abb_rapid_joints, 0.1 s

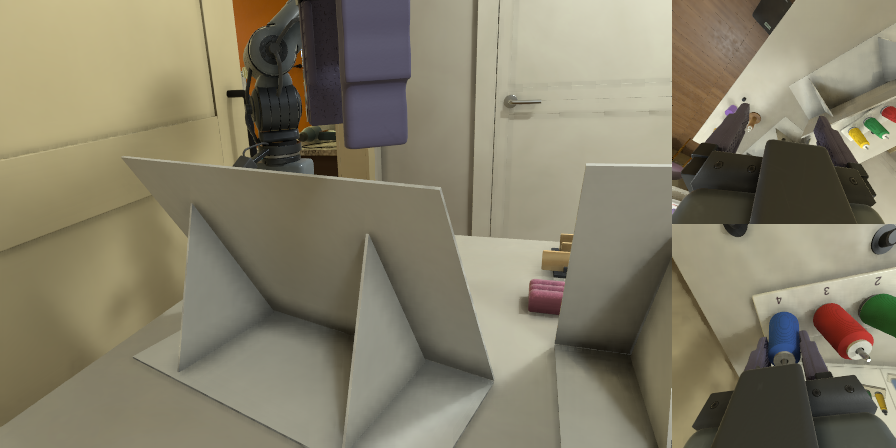R joints 37 76 -80 85 -47 -8 -142, 316 -539 90, 0 0 -100, -84 54 0, 43. L joints 116 -4 -122 117 -49 9 -153, 319 -26 330, 0 0 -100, 0 -100 0, 94. Torso joints 739. Base. Camera 382 242 355, -18 -93 -31, -98 21 -6
T_ROB_R: MoveAbsJ [36.6,75.6,-80.3,85.3,-46.7,-8.4,-141.8], vmax, fine, tool0;
T_ROB_R: g_MoveTo 42.8;
T_ROB_L: MoveAbsJ [116.0,-3.7,-122.2,117.1,-49.1,9.3,-153.4], vmax, fine, tool0;
T_ROB_L: g_MoveTo 94.0;
Set_torso [738.8];
Set_base [0.0,0.0,0.0];

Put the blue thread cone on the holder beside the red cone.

T_ROB_R: g_MoveTo 60.2;
Set_base [-0.1,0.1,0.0];
